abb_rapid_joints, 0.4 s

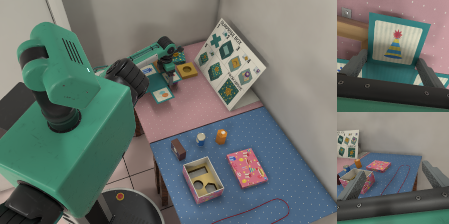R joints 0 27 -19 115 -84 44 -70, 487 -71 1025, 36 93 -7, 93 -35 7, 110. L joints -45 18 72 99 48 -95 -8, -9 714 869, 0 -1 -100, 77 -64 0, 96. Torso joints 768. Base. Camera 450 -273 2010, -25 55 -80, 91 41 0
T_ROB_R: MoveAbsJ [-0.3,27.4,-18.9,115.2,-84.2,44.5,-69.8], vmax, fine, tool0;
T_ROB_R: g_MoveTo 110.0;
T_ROB_L: MoveAbsJ [-45.0,18.1,71.9,98.5,48.2,-95.5,-8.0], vmax, fine, tool0;
T_ROB_L: g_MoveTo 96.3;
Set_torso [767.9];
Set_base [0.0,0.0,0.0];

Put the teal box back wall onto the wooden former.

T_ROB_L: MoveAbsJ [-48.1,24.8,76.0,81.3,52.1,-89.7,-22.5], vmax, fine, tool0;
T_ROB_L: g_MoveTo 84.8;
